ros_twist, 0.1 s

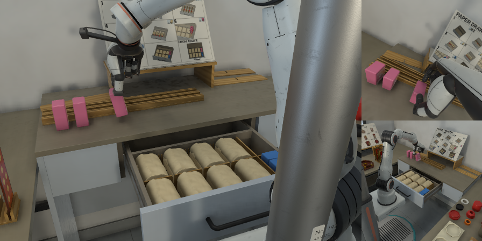R 697 227 239, 7 13 -99, 99 -10 5, 26, tips 23 34 155, 24 100 157, 9 64 89, -14 61 80, -31 59 72. Base. Camera -231 335 583, 85 -30 -44, -34 -94 -1

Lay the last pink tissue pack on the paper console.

twist: {linear: {x: 0.043, y: 0.111, z: -0.027}, angular: {x: -0.01, y: -0.02, z: 0.24}}
gripper: {position: 0.012}
thumb: {thumb_x: 0.000, thumb_y: 0.000, thumb_z: 0.000}
index: {index_x: 0.000, index_y: 0.000, index_z: 0.000}
middle: {middle_x: 0.000, middle_y: 0.000, middle_z: 0.000}
ring: {ring_x: 0.000, ring_y: 0.000, ring_z: 0.000}
little: {little_x: 0.000, little_y: 0.000, little_z: 0.000}
cmd_vel: {linear: {x: 0.000, y: 0.000}, angular: {z: 0.00}}
